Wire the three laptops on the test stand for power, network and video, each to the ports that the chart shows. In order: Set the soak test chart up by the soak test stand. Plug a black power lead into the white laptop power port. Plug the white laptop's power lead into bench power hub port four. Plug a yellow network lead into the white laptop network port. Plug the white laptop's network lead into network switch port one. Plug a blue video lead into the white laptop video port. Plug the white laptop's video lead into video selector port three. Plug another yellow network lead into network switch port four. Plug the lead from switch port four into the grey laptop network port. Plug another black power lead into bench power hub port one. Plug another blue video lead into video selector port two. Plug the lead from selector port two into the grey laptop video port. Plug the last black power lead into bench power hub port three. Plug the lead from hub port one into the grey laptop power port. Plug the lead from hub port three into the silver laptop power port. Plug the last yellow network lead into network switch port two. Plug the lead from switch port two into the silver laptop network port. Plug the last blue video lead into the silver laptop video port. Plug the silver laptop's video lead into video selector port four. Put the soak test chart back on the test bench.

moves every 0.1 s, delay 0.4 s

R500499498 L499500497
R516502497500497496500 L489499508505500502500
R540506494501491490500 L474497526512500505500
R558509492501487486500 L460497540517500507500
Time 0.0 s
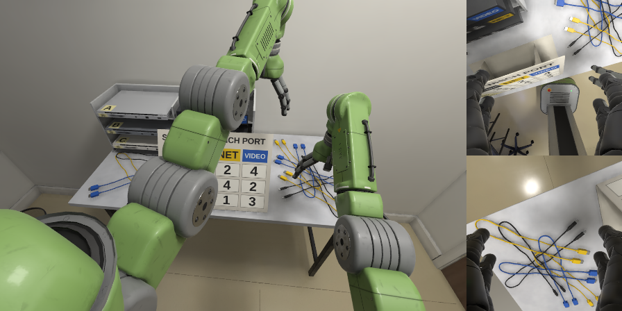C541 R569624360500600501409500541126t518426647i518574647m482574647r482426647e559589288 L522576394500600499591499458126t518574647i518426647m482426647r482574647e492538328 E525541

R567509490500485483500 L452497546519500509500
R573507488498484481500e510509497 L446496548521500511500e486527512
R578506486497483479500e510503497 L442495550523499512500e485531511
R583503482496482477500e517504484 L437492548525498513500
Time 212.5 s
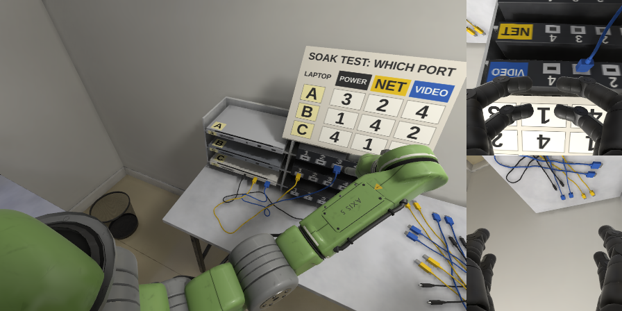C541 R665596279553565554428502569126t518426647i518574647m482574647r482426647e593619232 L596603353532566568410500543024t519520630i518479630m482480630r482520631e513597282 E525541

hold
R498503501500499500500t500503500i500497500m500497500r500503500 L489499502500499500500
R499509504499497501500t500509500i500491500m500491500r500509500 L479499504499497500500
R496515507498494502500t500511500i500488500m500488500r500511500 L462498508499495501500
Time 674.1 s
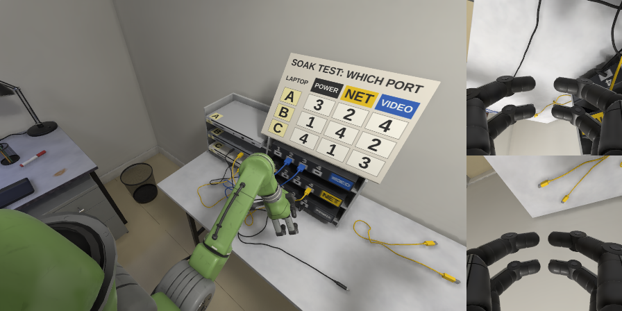C541 R646609290553579531449500586009t518488631i518512631m482512630r482487631e568610234 L547646331547588493518499598018t518517631i518483630m482482630r482517631e474624280 E525541

L543528470498515495500
L539526472498513495500
L530519479498510496500
L520511486499507497500
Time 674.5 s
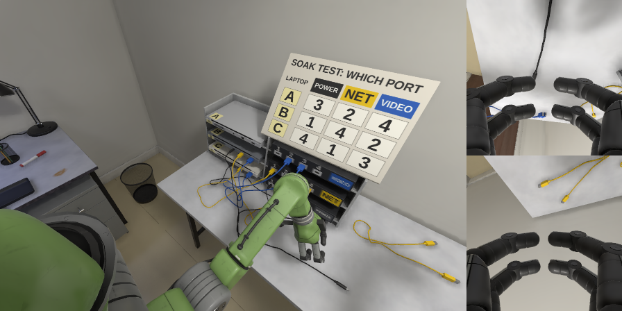C541 R646609290553579531449500586009t518488631i518512631m482512630r482487631e568610234 L564654317544588481540500592018t518517631i518483630m482482630r482517631e482626280 E525541

L509504493499503497500
L502501497
hold
hold
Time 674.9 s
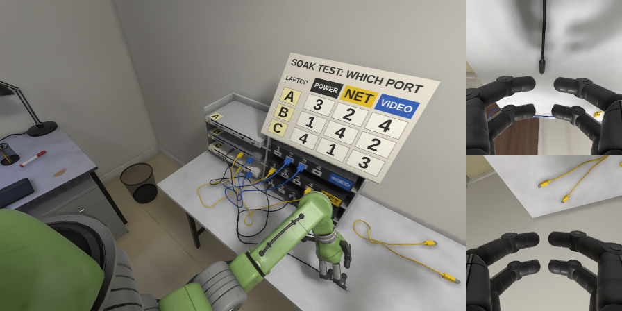C541 R646609290553579531449500586009t518488631i518512631m482512630r482487631e568610234 L581666305543584469558500581018t518517631i518483630m482482630r482517631e490628281 E525541

hold
hold
L499499501
hold
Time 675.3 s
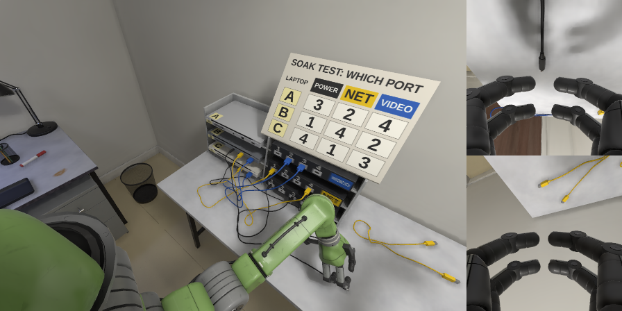C541 R646609290553579532449500586009t518488631i518512631m482512630r482487631e568610234 L583666303545583467559500580018t518517631i518483630m482482630r482517631e491628282 E525541

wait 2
L500504497498500497500
L502508495496500494500
L504513493492500489500
L506516491490500485500
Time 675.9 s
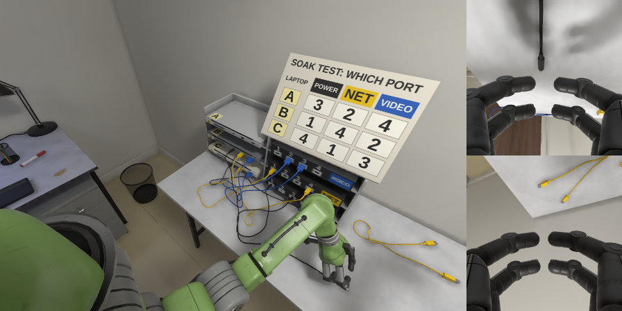C541 R646609290553579532449500586009t518488631i518512631m482512630r482487631e568610234 L583666304545583467559500580018t518517631i518483630m482482630r482517631e491628282 E525541

L506518491490500485500
L505518493491500488500
L503517495494499492500
L501514497
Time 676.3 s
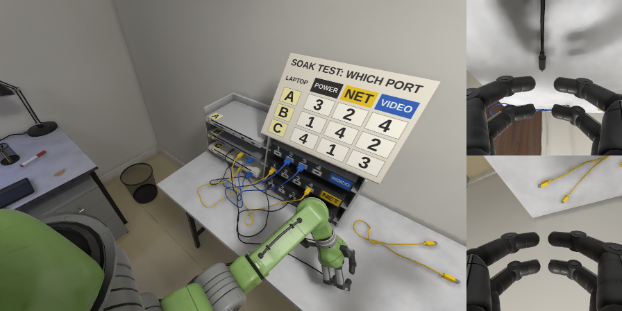C541 R646609290553579532449500586009t518488631i518512631m482512630r482487631e568610234 L585669302551577462560500580018t518517631i518483630m482482630r482517631e489631281 E525541

L500510498
L500506498
L499504498500500500500
Li500500501
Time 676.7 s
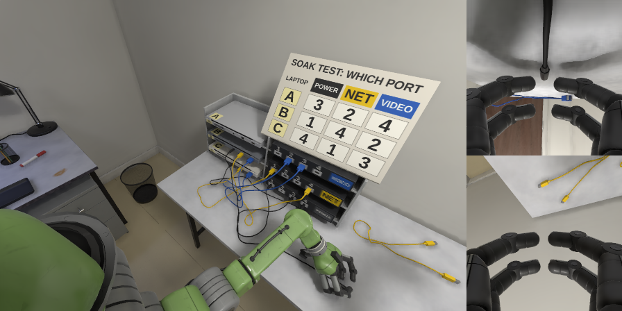C541 R646609290553579532449500586009t518488631i518512631m482512630r482487631e568610234 L587676299562563454560500580018t518517631i518483630m482482630r482517631e486636281 E525541

hold
Lt501500500
Lt501498500i500502501m500503500r500497500
L498503500t500496500i500504501m500505500r500495500
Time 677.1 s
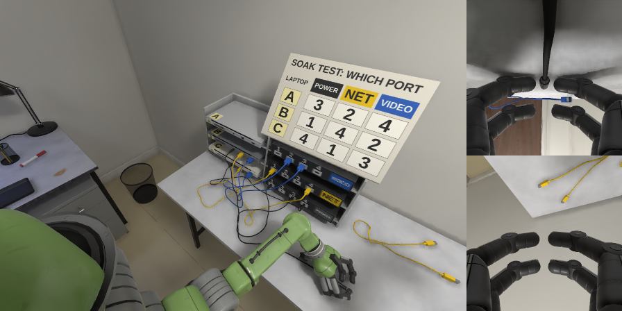C541 R646609290553579532449500586009t518488631i518512631m482512630r482487631e568610234 L588679299564561454559499581018t518517630i518483630m482482630r482517631e487637281 E525541

Li500504501r500495500
Lt500496501i500504501m500505500r500495500
L497504500t500497500i500505500m500505500r500495500
Lt500497500m500505500r500495500
Lt500496500i500505500m500505500r500495500
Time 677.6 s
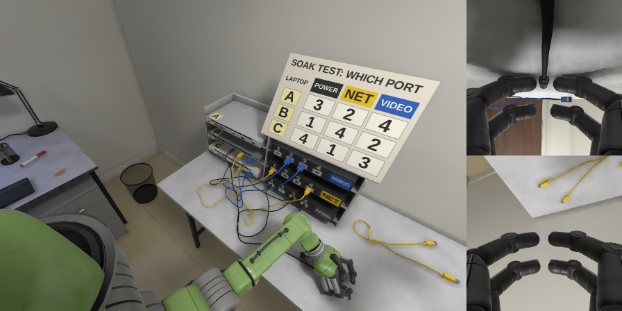C541 R646609290553579532449500586009t518488631i518512631m482512630r482487631e568610234 L588679299564561454559499581015t519516630i518484630m482485630r482514631e487636281 E525541

Lt500501500i500500501m500505500r500496500
Lt500499499i500504498m500503498r500497498
Lt500494496i500511494m500510493r500490493
Lt500489493i500518489m500516488r500483487
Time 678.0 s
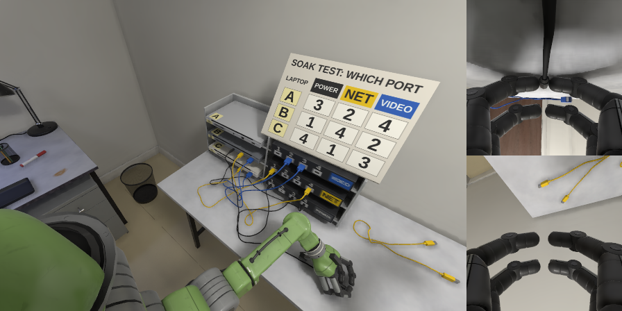C541 R646609290553579532449500586009t518488631i518512631m482512630r482487631e568610234 L588679299564561454559499581008t518512630i518487630m482491631r482508631e487636281 E525541

Lt500488493i500518489m500517488r500482487
Li500519488m500517488
Lt500488492
L498503499i500520488
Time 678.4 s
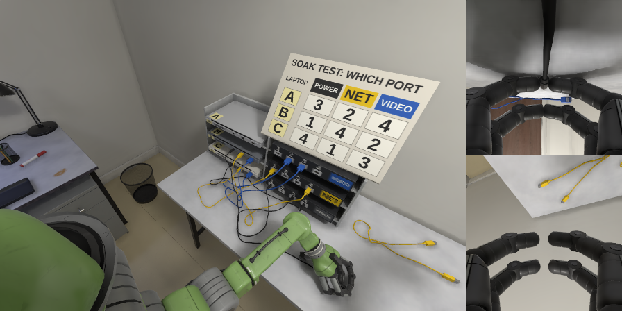C541 R646609290553579532449500586009t518488631i518512631m482512630r482487631e568610234 L588679299564561454559499581007t518511630i518488630m482493630r482506631e487636281 E525541

L498500499
L497497499
L498492499
L499487498t501491495i500515492m500513493r500487492
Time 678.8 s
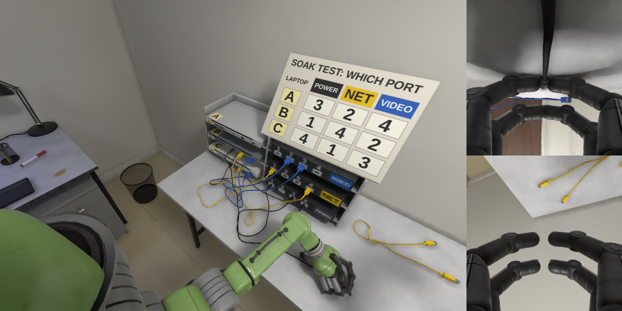C541 R646609290553579532449500586009t518488631i518512631m482512630r482487631e568610234 L588679299564561454559499581005t518510630i518488629m482494629r482505629e487636281 E525541

L499485499t501495497i500509495m500507496r500492496
L499485500
L499490500
Lm500508496
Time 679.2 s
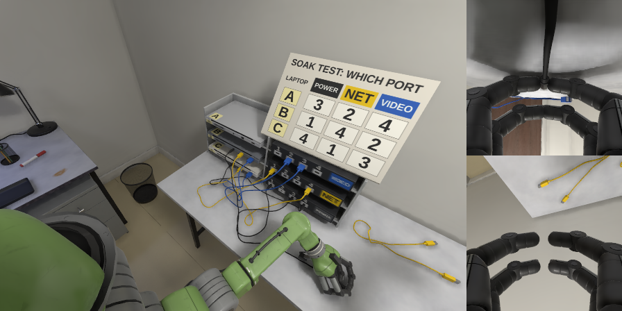C541 R646609290553579531449500586009t518488631i518512631m482512630r482487631e568610234 L587678299564561454559500581005t518510630i518489630m482494629r482505629e486636280 E525541

hold
hold
L494495499500499500500t499492496i500512493m500511494r500489493
L487490500500496500500t499492495i500513492m500512493r500488492
